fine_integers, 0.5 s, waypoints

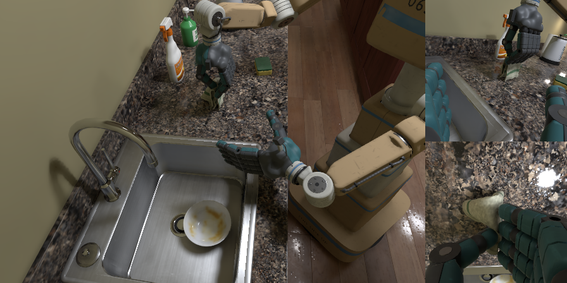R 526 -443 981, 0 0 -100, -67 75 0, 0, tips 0 -11 176, 43 14 182, 14 14 182, -14 14 182, -43 14 182. L 595 -168 989, 0 -99 -11, -97 -2 23, 156, tips 0 97 180, 43 -93 183, 14 -93 183, -14 -93 183, -43 -93 183. Camera 974 258 1650, -32 -56 -77, -81 58 -8
52591,-44303,98096,11177,-29316,-22,0,0,-1091,17613,4273,1409,18218,1424,1411,18219,-1425,1414,18220,-4273,1405,18217,59452,-16766,98901,13951,-11095,9903,15640,0,9658,18025,4273,-9336,18344,1424,-9336,18344,-1425,-9336,18344,-4273,-9336,18344

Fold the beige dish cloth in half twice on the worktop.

52847,-44750,96790,11159,-29327,-2,0,0,-17,17132,4273,892,18006,1424,894,18007,-1424,895,18007,-4273,890,18005,59430,-16765,98918,13949,-11095,9904,15640,0,9662,18023,4273,-9340,18342,1424,-9340,18342,-1424,-9340,18342,-4273,-9340,18342
